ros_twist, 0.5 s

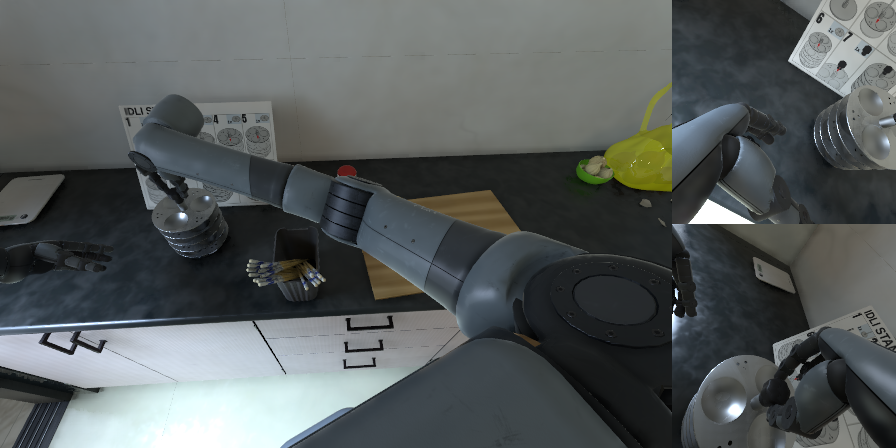R 715 91 199, 0 0 -100, 82 58 0, 14, tips 16 25 124, 25 68 125, 6 44 67, -13 41 60. L 625 273 149, -22 -79 -57, -81 -18 56, 96, tips 17 13 122, 29 -106 123, 6 -107 125, -18 -107 121. Camera 119 -34 654, 57 -28 -77, -44 -90 0

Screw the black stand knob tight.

right_twist: {linear: {x: -0.002, y: -0.001, z: 0.001}, angular: {x: 0.00, y: -0.01, z: -0.70}}
right_gripper: {position: 0.000}
right_thumb: {thumb_x: 0.001, thumb_y: 0.003, thumb_z: 0.000}
right_index: {index_x: 0.000, index_y: -0.002, index_z: 0.000}
right_middle: {middle_x: 0.000, middle_y: 0.000, middle_z: 0.000}
right_ring: {ring_x: 0.000, ring_y: 0.000, ring_z: 0.000}
left_twist: {linear: {x: 0.000, y: 0.000, z: 0.000}, angular: {x: 0.00, y: 0.00, z: 0.00}}
left_gripper: {position: 0.096}
left_thumb: {thumb_x: 0.000, thumb_y: 0.000, thumb_z: 0.000}
left_index: {index_x: 0.000, index_y: 0.000, index_z: 0.000}
left_middle: {middle_x: 0.000, middle_y: 0.000, middle_z: 0.000}
left_ring: {ring_x: 0.000, ring_y: 0.000, ring_z: 0.000}
